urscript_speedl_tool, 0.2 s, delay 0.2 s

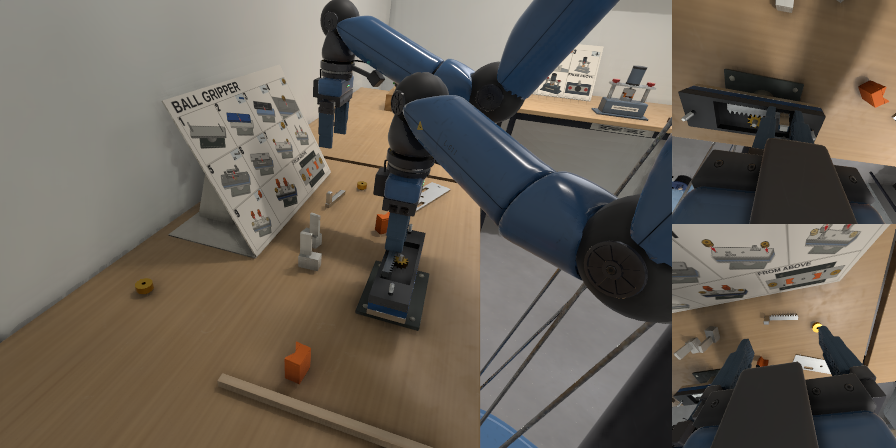R 11 269 813, 0 100 0, 30 0 95, 94. L 122 342 520, 0 100 0, 31 0 95, 24. Base. Camera 426, 3 52 85, 100 -6 0

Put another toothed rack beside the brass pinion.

speedl(in_tool([-0.007, -0.023, 0.025, 0.00, 0.00, 0.08]), a=5) # right
rq_move(43) # right
speedl(in_tool([0.008, -0.008, -0.098, 0.00, 0.00, 0.00]), a=5) # left
rq_move(189) # left
set_base([0.000, 0.000, 0.00])
